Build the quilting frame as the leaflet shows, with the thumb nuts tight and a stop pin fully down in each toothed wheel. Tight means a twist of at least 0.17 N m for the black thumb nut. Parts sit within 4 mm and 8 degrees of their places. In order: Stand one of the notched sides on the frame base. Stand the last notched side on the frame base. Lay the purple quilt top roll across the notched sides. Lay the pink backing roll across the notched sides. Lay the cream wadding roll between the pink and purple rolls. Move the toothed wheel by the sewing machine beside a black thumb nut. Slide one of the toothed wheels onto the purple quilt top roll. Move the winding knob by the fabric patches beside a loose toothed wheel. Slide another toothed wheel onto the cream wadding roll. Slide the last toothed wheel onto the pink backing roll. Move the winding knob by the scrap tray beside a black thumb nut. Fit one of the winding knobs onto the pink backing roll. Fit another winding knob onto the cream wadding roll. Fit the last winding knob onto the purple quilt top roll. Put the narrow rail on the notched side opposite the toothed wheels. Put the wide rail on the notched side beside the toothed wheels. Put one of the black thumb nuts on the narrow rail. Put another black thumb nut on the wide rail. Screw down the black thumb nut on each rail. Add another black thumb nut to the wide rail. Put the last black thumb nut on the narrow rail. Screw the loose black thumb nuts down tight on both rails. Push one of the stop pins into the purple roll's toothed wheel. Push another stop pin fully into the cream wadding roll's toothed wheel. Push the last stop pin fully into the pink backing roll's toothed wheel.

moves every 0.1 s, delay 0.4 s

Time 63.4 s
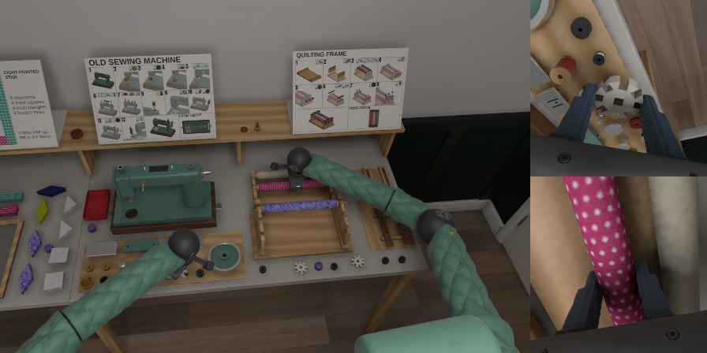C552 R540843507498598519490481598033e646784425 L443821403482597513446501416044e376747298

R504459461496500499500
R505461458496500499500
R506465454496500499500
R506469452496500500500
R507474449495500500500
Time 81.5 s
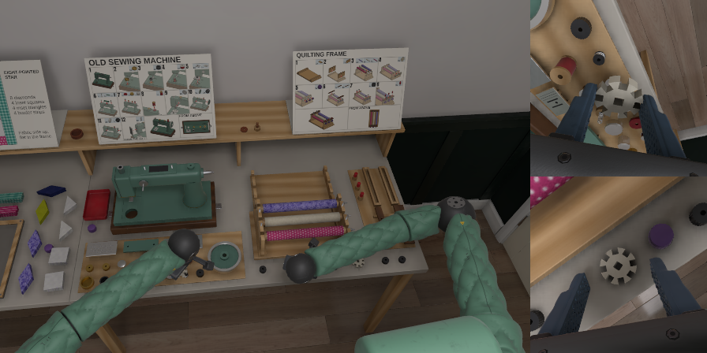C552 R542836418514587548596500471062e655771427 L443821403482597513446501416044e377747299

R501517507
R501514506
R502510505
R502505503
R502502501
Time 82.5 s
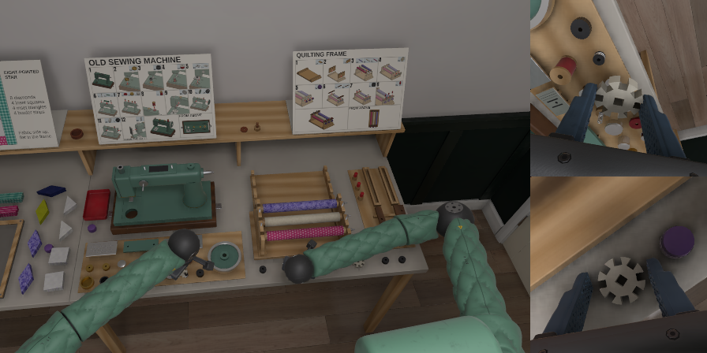C552 R543847423514587548596500471056e656776426 L443821403482597513446501416044e377747299

R501499499501500500490
R501499499500500500490
R501499499500500500490
hold
hold
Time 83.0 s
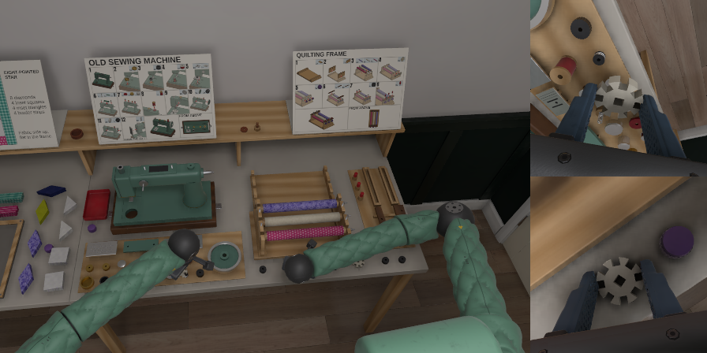C552 R543847422514587547596500471044e656776425 L443821403482597513446501416044e377747299

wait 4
R501500500
hold
hold
R503489500500500502500e503493501
R505477500499501504500
R511465499496503508500
R517459496494504513500
R521458499494505517500e551491487
R524459503493505518500
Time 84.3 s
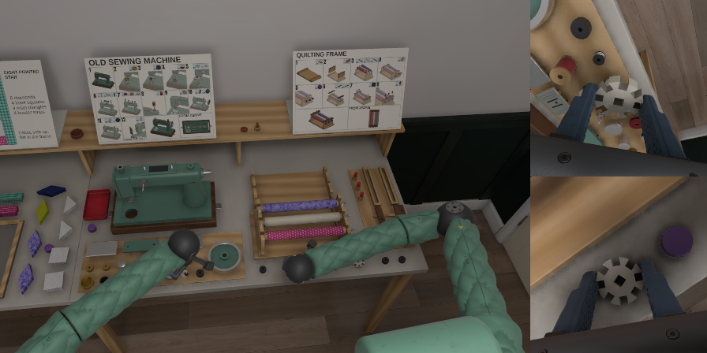C552 R543846422514587547596501471044e657775426 L443821403482597513446501416044e377747299

R525462509493505517500
R526465514493505517500
R525470517493505517500
R526473520493505517500e551498471
R527477523493506518500e548498469
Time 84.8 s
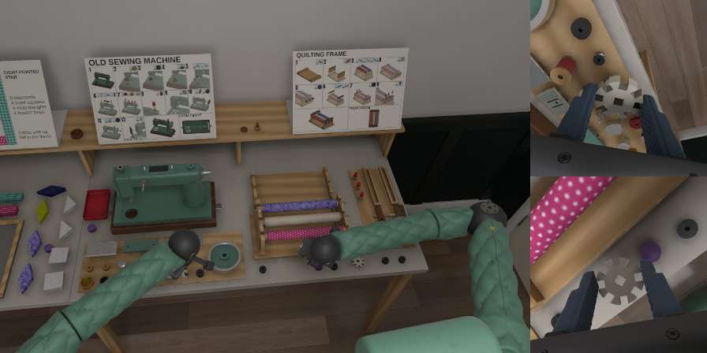C552 R552825423495592538591520463044e680769420 L443821403482597513446501416044e377747299

R527481526493506518500
R525486528493505517500
R524488530493505517500
R524490530493505517500
R525491530493505518500
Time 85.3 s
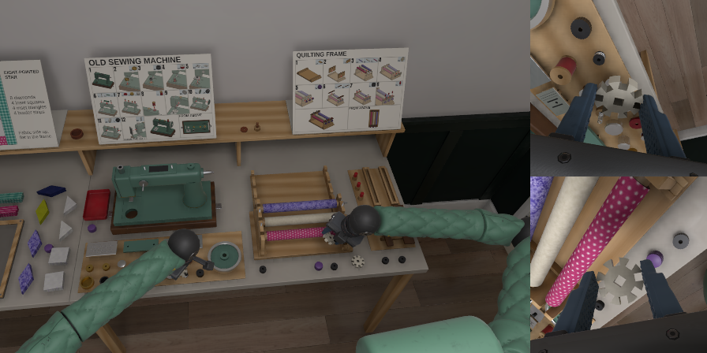C552 R565809433469591527576541450044e709767405 L443821403482597513446501416044e376747298

R525495530493506518500
R525500531494506518500e515510480
R522504530494505517500
R520507528493505517500
R516511525493506518500
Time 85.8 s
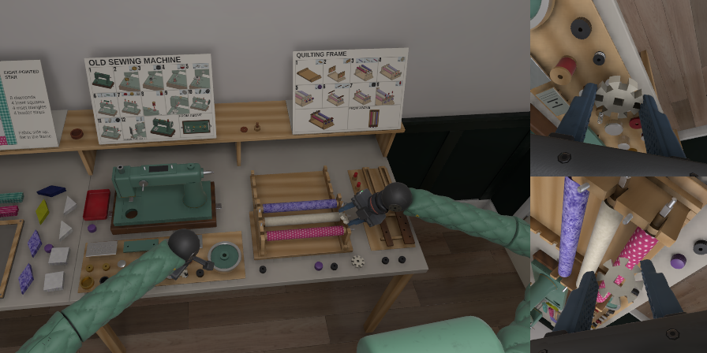C552 R578803449444580519556554437044e726770390 L443821403482597513446501416044e376747298

R514516522493506518500
R512521517494505517500
R511523515494505516500
R508519511495504512500
R505514507497503509500
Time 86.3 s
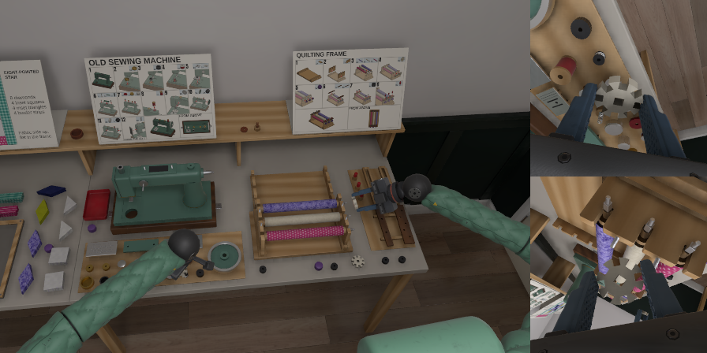C552 R589806465423561517530559425044e733777379 L443821403482597513446501416044e376747298

R502506503
hold
hold
hold
R501499499
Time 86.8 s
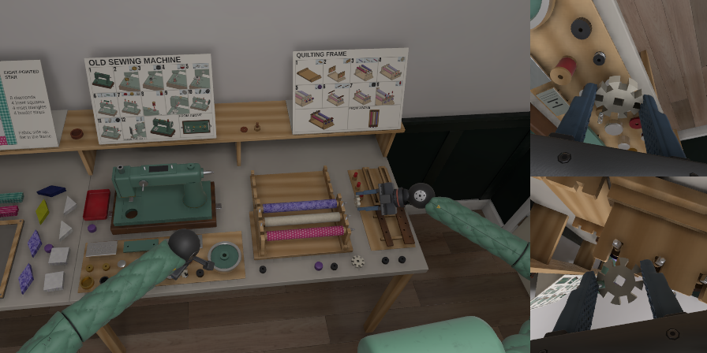C552 R594817473411542518510556418044e733790373 L443821403482597513446501416044e376747298

R501500500 L502499500500501500500
R500505502499500500500 L511502501500503500500
R498510505 L522506503500506500500
R497514507 L534509505500510500500
R497515508 L542511506500513500500
R496513508 L549511506500514500500
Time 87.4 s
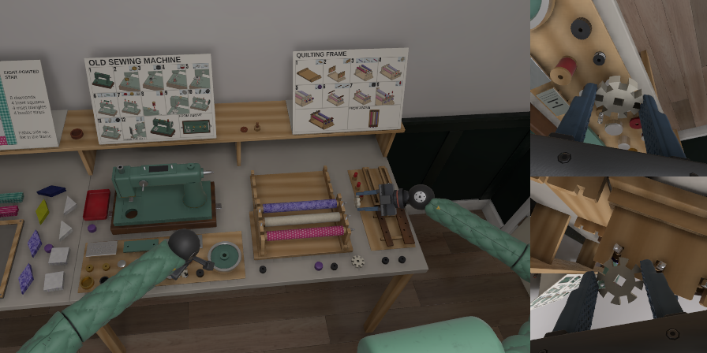C552 R595818474411541518509556418044e733790373 L443821403482597513446501416044e377747298

R497509507 L551511506500514500500e512507548
R496504503 L554509506500515499500
R496500500 L556506507501516499500
R495498499 L555505506501515500500
R494497498 L554505506500515500500
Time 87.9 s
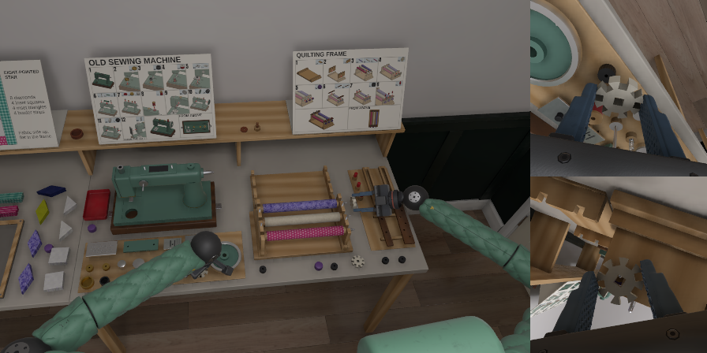C552 R593825478411541518509555417044e729795375 L462826406484597516431500428044e379751314

R493498498 L552508507500515500500e525508551
R494498499 L551511508500516500500
R495499499 L549512509500516500500
R495500499 L550514510500517499500
R496499499 L545516511500516499500
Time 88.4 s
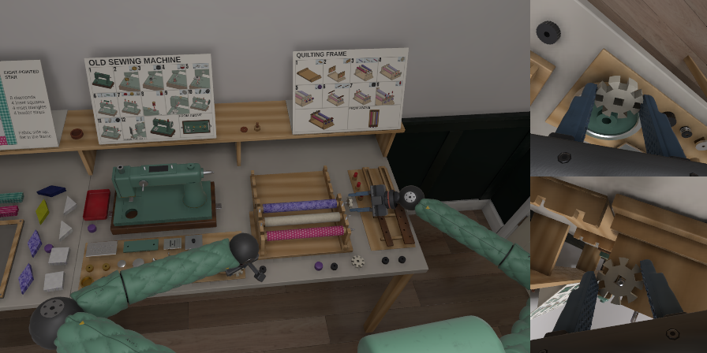C552 R590826479411541518509555417044e727796377 L490831410489597520414501450044e388756339

L540519510500515500500
R497499498 L531516507501512500500
R497499497 L519511505501508499500
R496500496 L509505501
Le503499504
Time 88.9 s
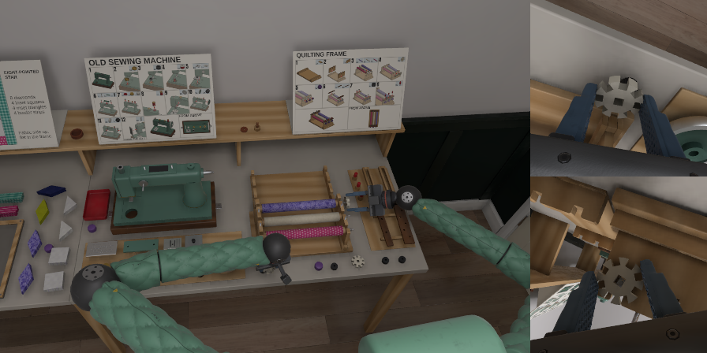C552 R587826479411541518509555417044e726796378 L517839416496598521403501477044e403762363

R496500497 L499498499500500500500
R495499498
hold
hold
hold
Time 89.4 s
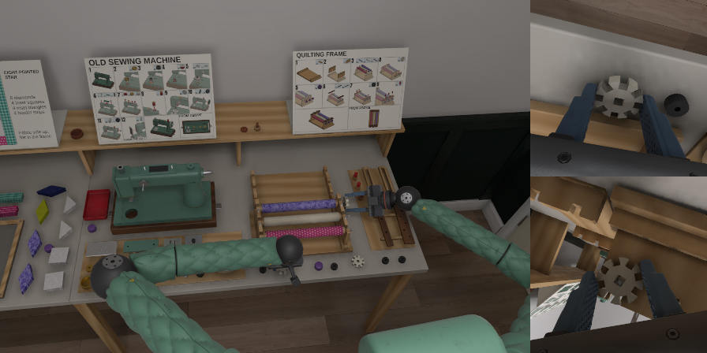C552 R587826478411541518508556417044e726796378 L526845419499597522400501490044e410765371

hold
hold
L499499499
L498499499
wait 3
R504499500 L500503498
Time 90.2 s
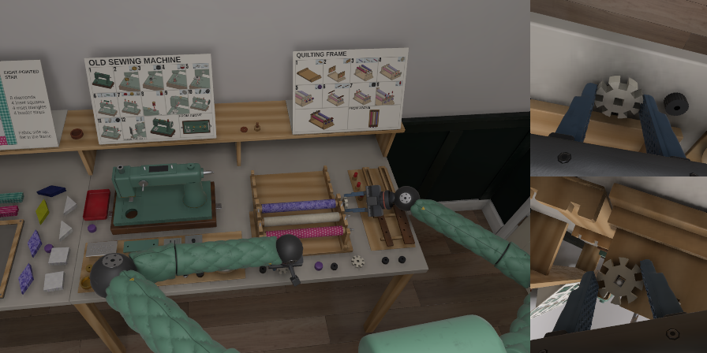C552 R586826478411541518509555417044e725796379 L526844419499598522400501490044e410764371

R509500501 L501507498
L501508498
L501507498
R499500499 L501505498
R497500500 L501503499500500500514
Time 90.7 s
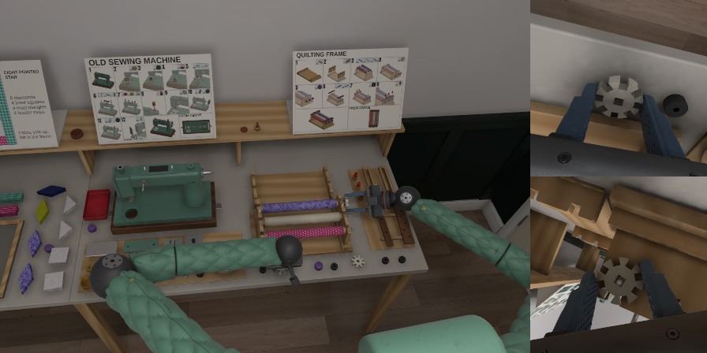C552 R587826478411541518509555417044e725796379 L526845418499598522400501490044e410765371

R496499500 L500501499500500500509
hold
R498498498
hold
R498498497
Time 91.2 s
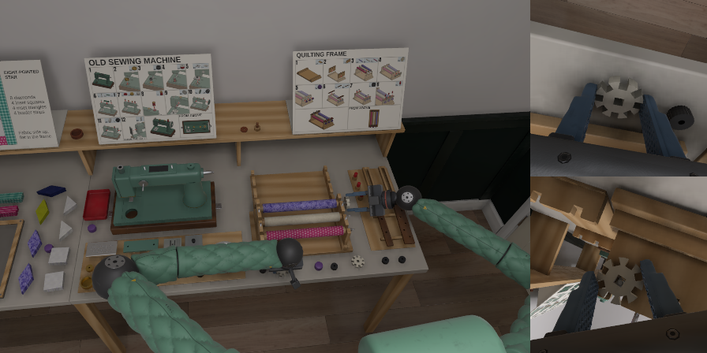C552 R587826479410541518509555417044e726796378 L527849418499598522400501490052e411767371

R499498497
R499499498
R499500499
R498500500
R498500500
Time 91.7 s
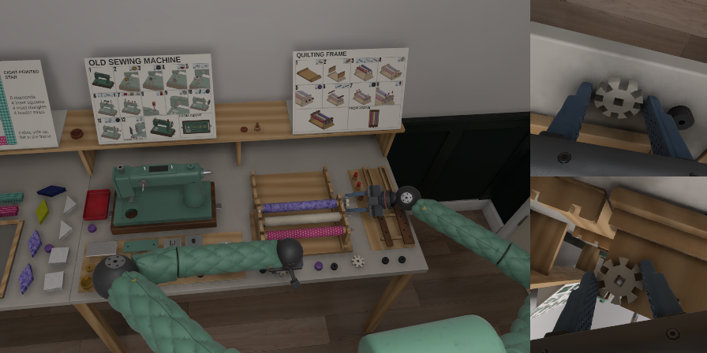C552 R587826478411541518509555417044e726796378 L527849418499598522400501490053e411767371

R498499500
R498498500
R497497498
R497496497
R498497497
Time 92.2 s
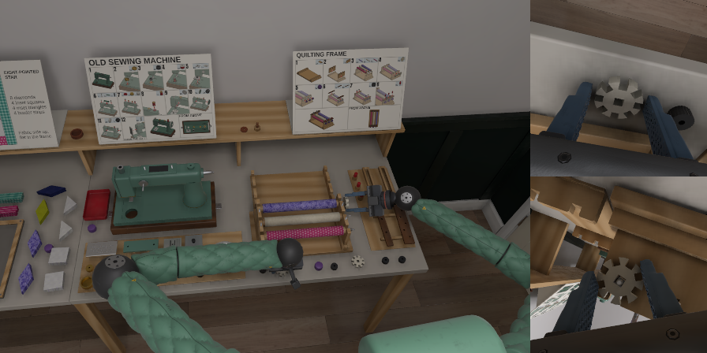C552 R587826478411541518509555417044e725796379 L527849418499598522400501490053e411767371

R499498497
R498499499
R497500500
hold
hold
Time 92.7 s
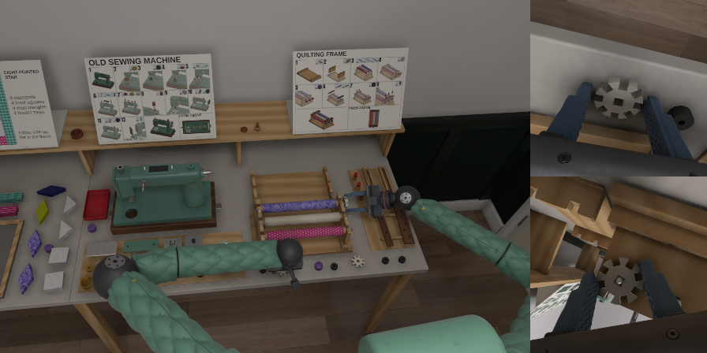C552 R586826478411541518509555417044e725796379 L527849418499598522400501490053e411767371

R505499500 L500490500
R511499501 L499481499
R514499500 L489476497500495499500
R514498499 L478477495499489499500
R513495497 L468479494498485498500
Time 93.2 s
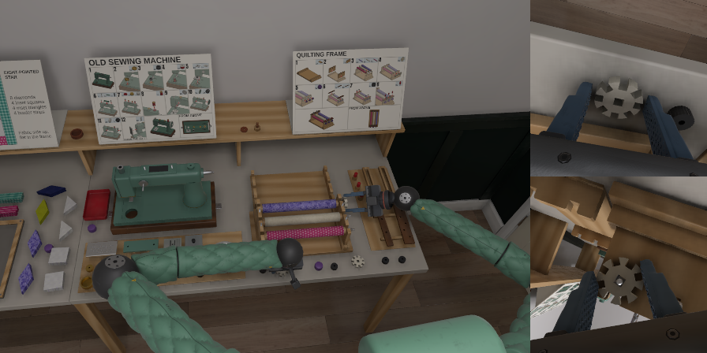C552 R586826478411541518509555417044e725796379 L527849418499598522400501490053e411767371

R511491495 L462482494498482498503
R507486492501500500500 L460484493498481498500
R505482489 L460486492498482498500e478490469
R503482489 L460487491498482498500
R501485491 L461486491498482498493
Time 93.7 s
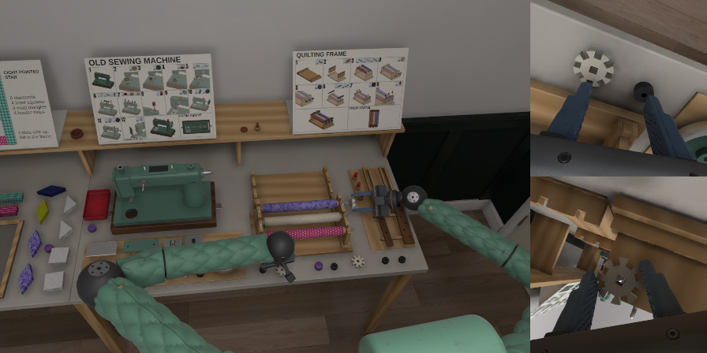C552 R593825478411541518509555417044e728795376 L517837416497598520404503473053e404762364

R501492495 L461485492498481498500
L461485493498481498491
L461485493497482498500
L461485493497482498500
L462484492498481498500
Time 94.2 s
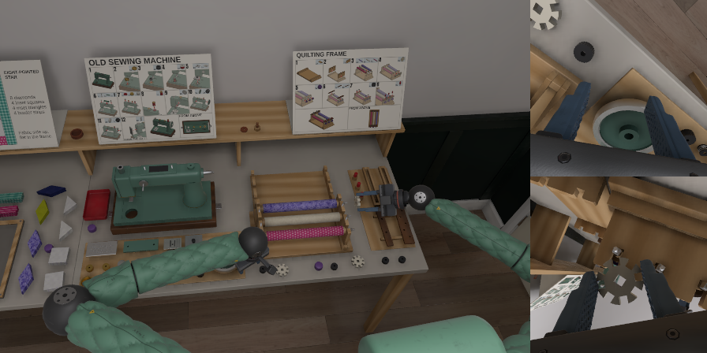C552 R595818473411541519509556418044e733790373 L496830412495599515419505442056e391757345

R500498499 L464485491498481498500e490489472
L464486492498482498500
L463487493498482498497
L461486492498482498500
L461485490498482498507
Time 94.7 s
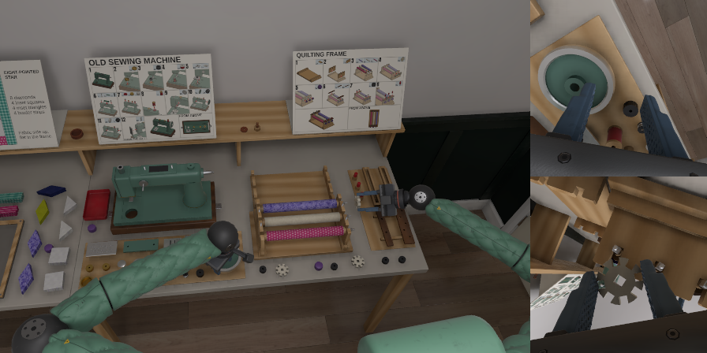C552 R595818473411541518509556418044e733790373 L475822408495599509444505417047e383752325

L463485490498482499500
L465486491498483499500
L473489494498487499500
L481492497499491499500
L491495499
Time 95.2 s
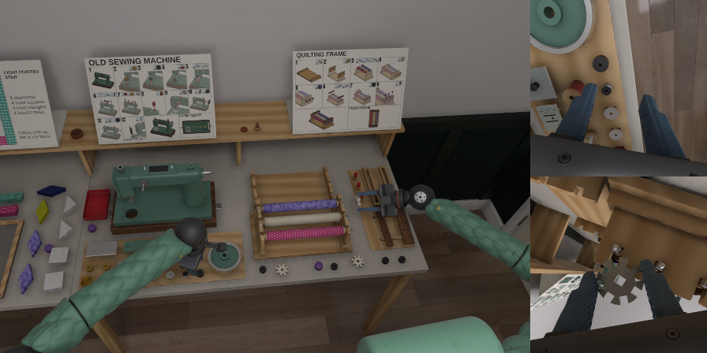C552 R595818473411541518509556418044e733791373 L457816405497600505472504404044e378748306

hold
hold
hold
hold
L502498499
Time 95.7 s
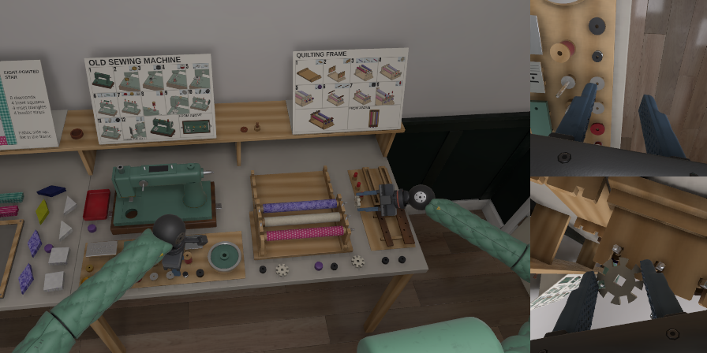C552 R595818473411541518509556418044e733791373 L444812402499600502492501400044e376746296

L503498499
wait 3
R498504503 L492501502
R496509508 L481504506
R496514509 L469507510
R497515509 L460509513500501500500
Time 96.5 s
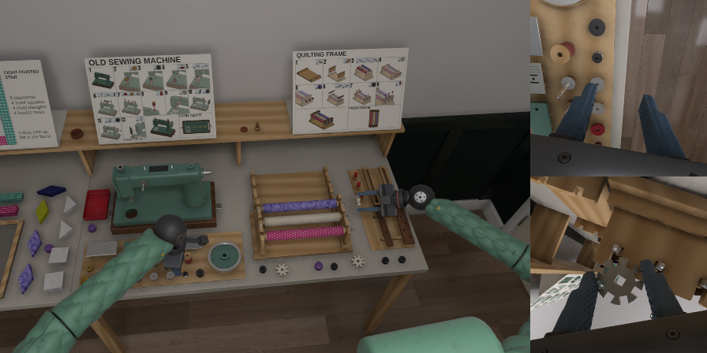C552 R595818473411541518509556418044e733791373 L445811402499600502492501400044e376746296

R496513507 L453509513500502500500e499497499
R496509505 L451508512500502500500e500497499
R496503501500500500500 L452506511
R495500499 L452508510500502501505
R495498499 L452507511
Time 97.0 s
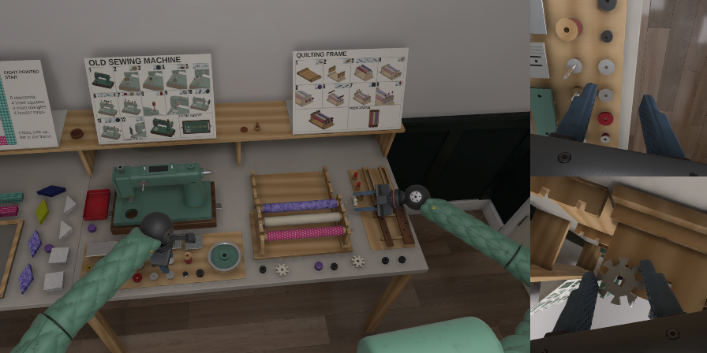C552 R593823477411541518509556418044e730794375 L435814406499600501492501400044e376747294

R494498499 L451507511501502501500
R494498499 L451508512
R495498499 L451509513500501500500
R496499499 L453510512500502500500
R496500499 L455509511
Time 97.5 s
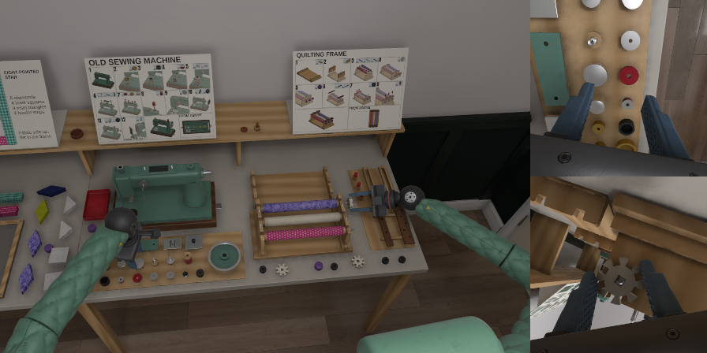C552 R590826479411541518509556417044e727796377 L405820413499600501488501401049e376746291

R497499499 L455508512501501501500
R499497499 L454509513501502501500
R499496498 L453511512500502501500e503504527
R499497497 L454511512
R498499497 L452509513501501501500
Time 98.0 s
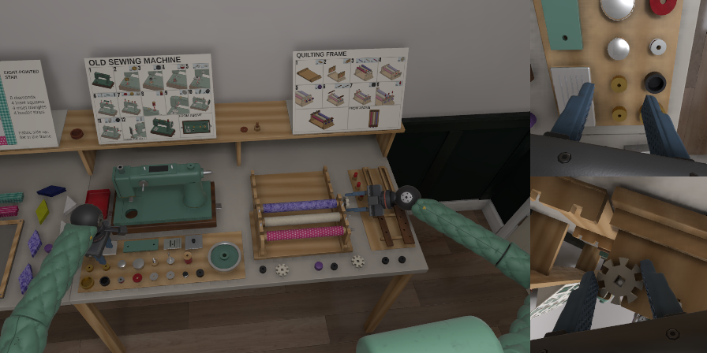C552 R587826479411541518509556417044e725796378 L379826420500600501485501401049e376748295

R499499498 L451509512501502501500
R498499499 L451508511500502501500
R499499500 L452507511500502501500
L455506512
L459505511500501501500
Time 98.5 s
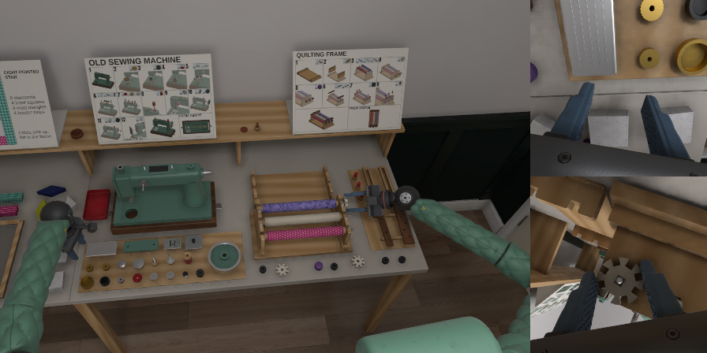C552 R585826478411541518509556417044e725796379 L353833426500600501483501402049e377750305

L470503509500501501500
L481501506
L491499503
hold
R500498499
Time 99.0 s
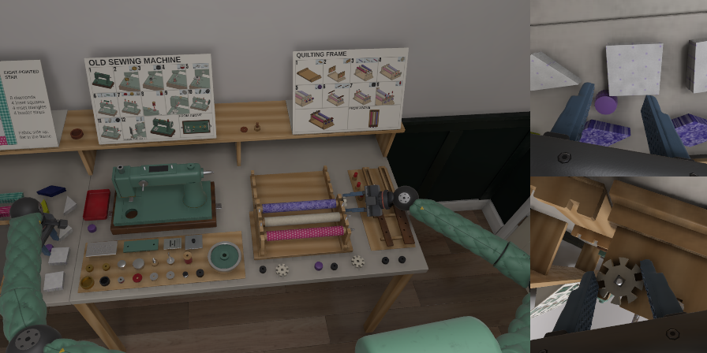C552 R585826478411541518509556417044e725797379 L327838433500600501480501402049e382754322

hold
hold
R501499499
hold
hold
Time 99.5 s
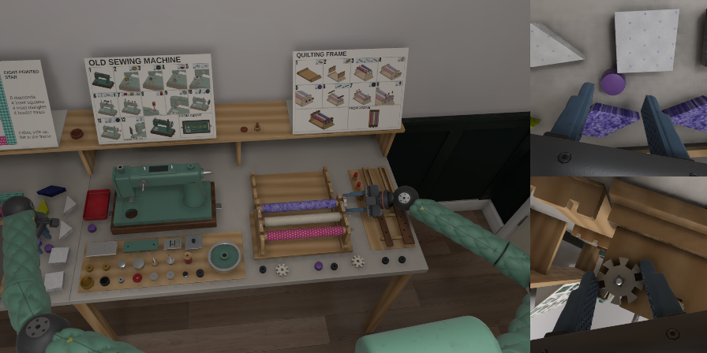C552 R585826478411541518509556417044e725796379 L321839434499600501479501402049e383756327

L501497499
hold
L501497499
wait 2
R499498499 L502503500500501500496
R497498499500500500514 L503510501500501500493
R497499499500500500506 L503514502
L502514502
L502512501
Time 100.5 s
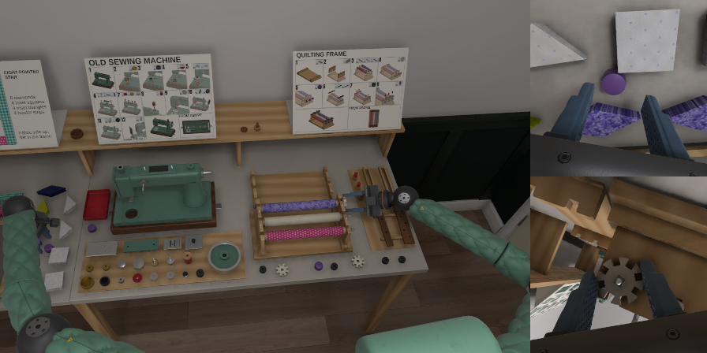C552 R585826478411541518509556417044e725796379 L321839434499600501479501402049e383756327

L502509500
L501505498
hold
L502498499
L502497500501500500460
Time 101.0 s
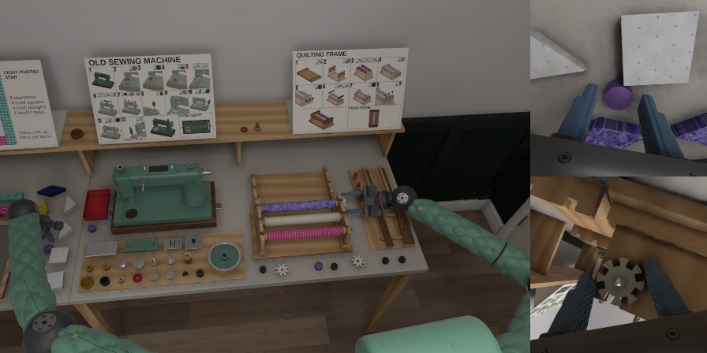C552 R583826478411541518509556417050e724797380 L322846436499600501478501402042e385759330

L501497499501500500460
L501498499500500500460
L502498499500500500460
hold
hold
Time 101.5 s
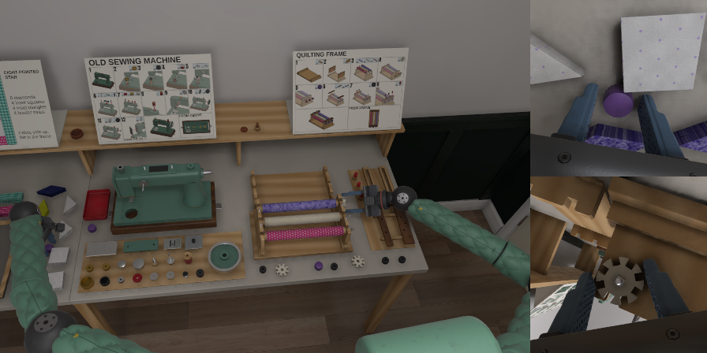C552 R583826478411541518509556417050e724796380 L322848436499600501478501402042e385760330

hold
hold
R511499500 L502488499e504497510
R521498499501499500500 L506478499500501500500
R524495492504496497500 L519471498500502500500
R521494484508492494500 L534471495500504500500
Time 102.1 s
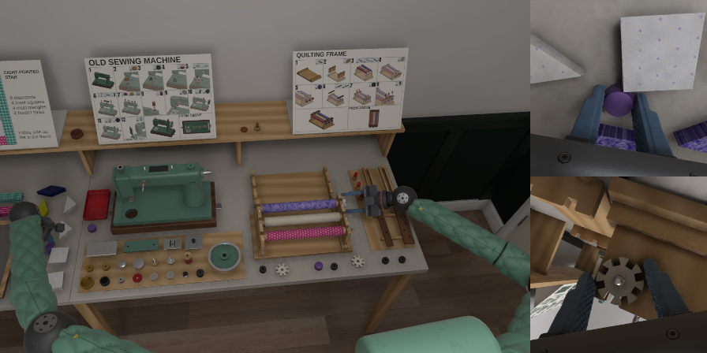C552 R583826478411541518509556417050e724797380 L322848436499600502479501402029e385760330

R518492478511490493500 L544473490499505500500
R515494475512489492500 L548476488500505500500
R512495474513488492500 L552481486500505499500
R510496475513487491504 L553485484499505499500
R509497476513488491500 L553489483499505499500
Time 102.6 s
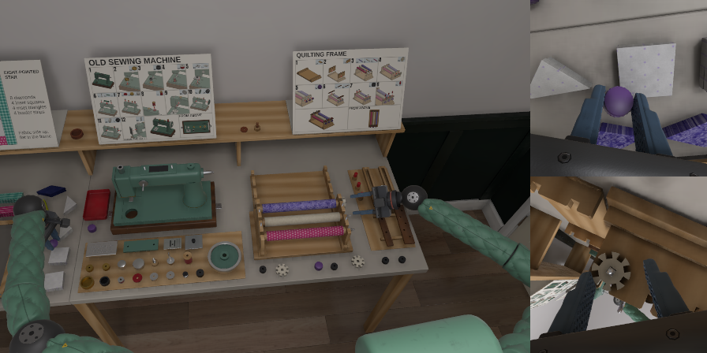C552 R593824474412545515519561423050e729794375 L332837435498600502474501403028e382754323

R509498477513488491500 L553491482500504499500
R508499477512488492500 L552491481500504499500
R507500479512488492500 L552491481500504499500
R507501481512488491500 L554494481499504499500
R505502481513488491505 L555496482499504499500e499497494
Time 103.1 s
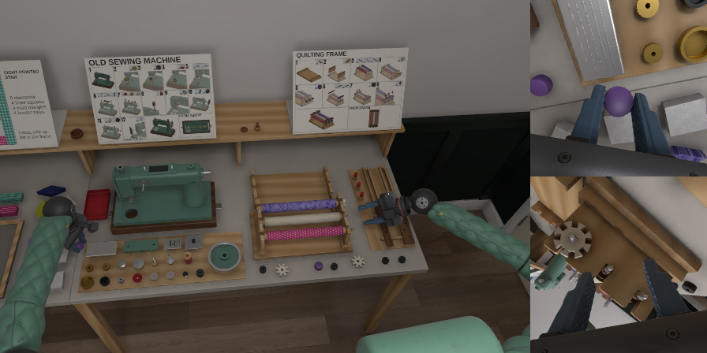C552 R598823460418556508544572447050e736787370 L359829427498600502466501406028e378750305

R503503482513488492500 L554496484500504499500e499496495
R502502483512488492500 L554494485500504500500
R501503484512488491500 L554495484500504500500
R501504485513489491500 L553495484500504499500
R499505485513488492506 L552496483499504499500
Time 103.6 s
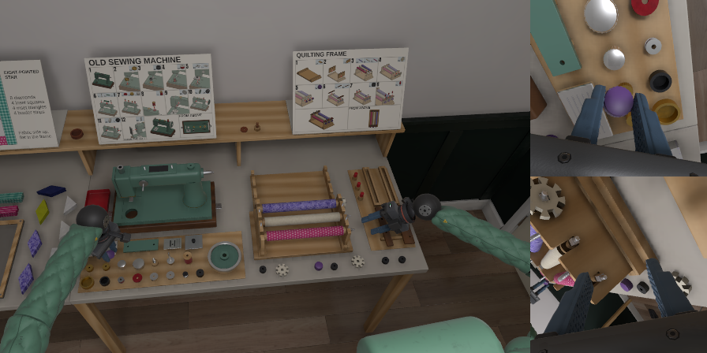C552 R601824449426567505564573477055e740783367 L387826418499600502459501409028e376748295

R499504486512488492504 L550496483499504500500
R499505488512489492500 L550494484500503500500
R499506488513489491500 L550492485500503499500
R498506488513488491500e497499506 L549490486500504499500
R498505488513488492500e495498507 L545491488500504500500
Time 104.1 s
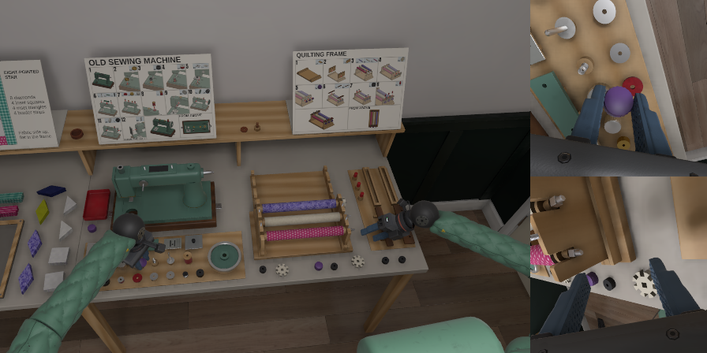C552 R601826442435576507576565506061e741781366 L412825411499600502453501412028e376747292

R498506488512488492500 L536494491
R498506488512488491503 L526497494
R498505489513489491500 L513498497499501499500
R497504488513489492500
R497504488513488492500
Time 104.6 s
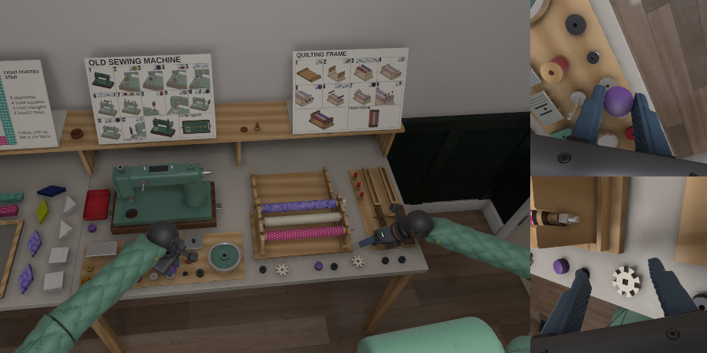C552 R600830435446583514580545539059e741780368 L440821403499600502447501415028e376748295

R497504489512488492500
R497504489512489491500 L501498499
R498503490512490492500
R498502491509492494500
R499502493506494496500
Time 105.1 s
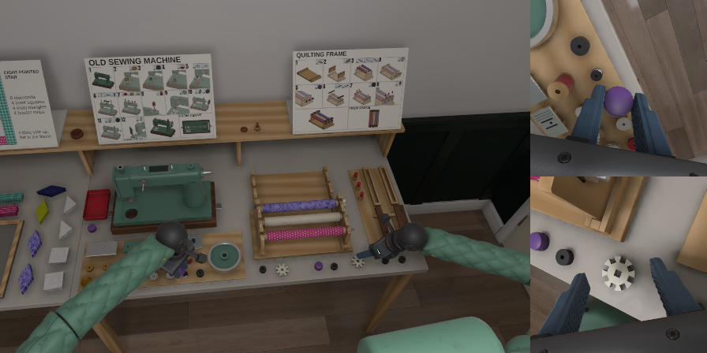C552 R598834429456587523574520565062e740780369 L444821402500600501446501416028e376748298

R499501496503497498500
hold
hold
hold
hold
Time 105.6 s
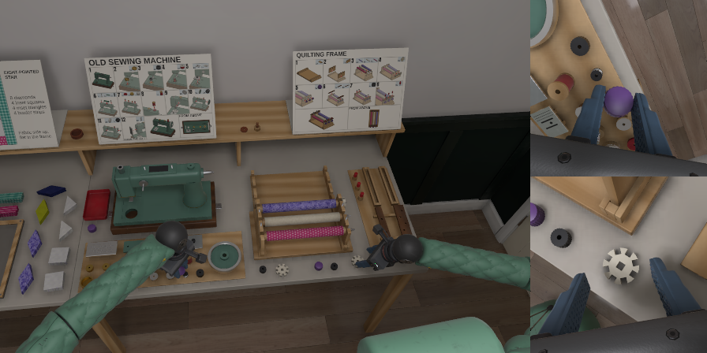C552 R597836425462587531564501577062e738782370 L444821402500600501446501416028e376748298

hold
L501499499
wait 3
R500506500501500500497
R498514502501499500504
R496518503e492509506
R495517505e492508507
R495514504
